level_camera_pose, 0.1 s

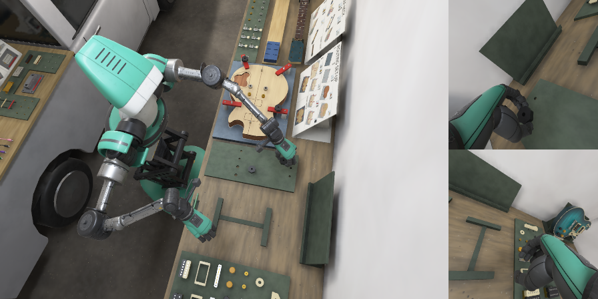R -154 1096 200, 0 100 1, 79 1 -62, 28, tips 15 25 124, 21 68 125, 4 69 125, -12 69 122, -27 71 109. L 182 1235 520, 0 100 0, -78 0 62, 30, tips 15 -23 124, 24 -68 125, 7 -69 125, -10 -42 56, -22 -42 51. Base. Camera 1303, -7 90 43, 100 8 0
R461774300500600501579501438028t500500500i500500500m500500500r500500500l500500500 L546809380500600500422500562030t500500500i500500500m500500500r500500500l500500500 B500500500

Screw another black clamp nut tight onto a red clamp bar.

Rt500500501i499500500r500501500l500501500 L546797384500600500420500560016t502483496i499509498m500509497r500498499
